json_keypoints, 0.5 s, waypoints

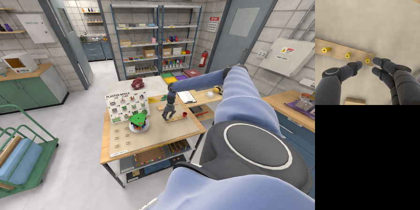R 613 -650 920, 1 6 -100, 19 98 6, 26, tips 0 -25 177, 15 23 178, -15 23 178. Base. Camera 119 -67 1748, 57 -50 -65, -66 -75 0
{"arm": {"points": [611.5, -657.2, 1039.8, 608.4, -672.1, 918.5, 617.0, -626.9, 921.5], "thumb": [0.0, -25.2, 176.8], "index": [15.2, 23.4, 177.8], "middle": [-15.2, 23.4, 177.9]}, "base": [0.0, 0.0, 0.000]}

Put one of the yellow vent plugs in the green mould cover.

{"arm": {"points": [610.8, -657.1, 1024.4, 608.0, -672.2, 903.2, 616.8, -626.6, 906.2], "thumb": [0.0, -25.2, 176.2], "index": [15.2, 23.8, 177.9], "middle": [-15.2, 23.9, 178.0]}}
